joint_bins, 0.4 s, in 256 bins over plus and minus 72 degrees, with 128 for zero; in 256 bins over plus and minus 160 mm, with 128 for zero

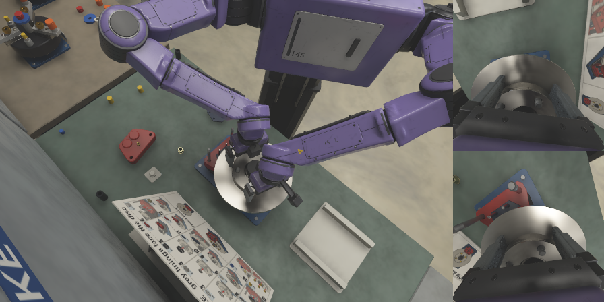R joints 103 48 55 134 -81 -77 73, 333 -145 115, 0 1 -100, -57 82 1, 94. L joints 112 -9 49 87 -43 -60 -51, 431 -75 117, 0 1 -100, 59 -81 -1, 94. Torso joints 843. Base. Camera 707 -172 888, -44 -4 -90, -18 98 5

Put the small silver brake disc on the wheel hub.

127 128 127 128 126 129 128 255 127 127 127 127 127 129 128 255 128 128 128 128
